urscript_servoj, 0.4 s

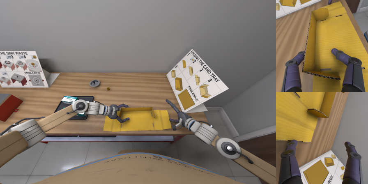R joints -10 44 -37 117 3 -28 31, 378 -206 84, 75 39 -54, 47 26 84, 126, tips 0 -78 144, 0 74 147. L joints 33 30 -59 76 -41 2 99, 387 70 24, 17 -77 -62, -97 -3 -23, 57, tips 0 35 144, 0 -39 147. Torso joints 636. Base. Head 0 52. Camera 89 -2 649, 62 0 -78, 0 -100 0
servoj([-0.1698, 0.7672, -0.6414, 2.0492, 0.0588, -0.4967, 0.5458]) # right
rq_move(0) # right
set_thumb([0.000, -0.078, 0.144]) # right
set_index([0.000, 0.074, 0.147]) # right
servoj([0.5721, 0.5273, -1.0344, 1.3331, -0.7211, 0.0401, 1.7198]) # left
rq_move(140) # left
set_thumb([0.000, 0.035, 0.144]) # left
set_index([0.000, -0.039, 0.147]) # left
set_torso([0.636])
set_base([0.000, 0.000, 0.0000])
set_head([-0.0008, 0.9009])

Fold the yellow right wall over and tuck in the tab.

servoj([-0.1593, 0.7545, -0.6403, 2.1313, 0.0503, -0.5814, 0.5581]) # right
rq_move(10) # right
set_thumb([0.000, -0.071, 0.147]) # right
set_index([0.000, 0.074, 0.146]) # right
servoj([0.5603, 0.5225, -1.0409, 1.3257, -0.7025, 0.0310, 1.7015]) # left
rq_move(135) # left
set_thumb([0.000, 0.042, 0.146]) # left
set_index([0.000, -0.034, 0.146]) # left
set_base([0.000, 0.000, 0.0001])
